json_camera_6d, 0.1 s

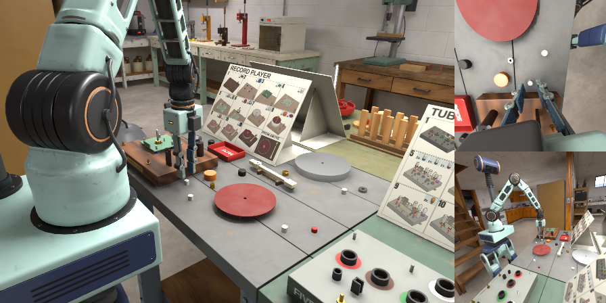R -119 49 967, 0 92 40, -61 31 -73, 30. Base. Camera 487, 0 -92 -40
{"arm": {"position": [-0.119, 0.049, 0.967], "rotation": [0.796, 0.243, -0.555, -0.606, 0.314, -0.731], "gripper": 0.030}, "base": [0.000, 0.000, 0.000]}

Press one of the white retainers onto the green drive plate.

{"arm": {"position": [-0.119, 0.063, 0.973], "rotation": [0.794, 0.243, -0.557, -0.607, 0.314, -0.730], "gripper": 0.030}, "base": [0.000, 0.000, 0.000]}
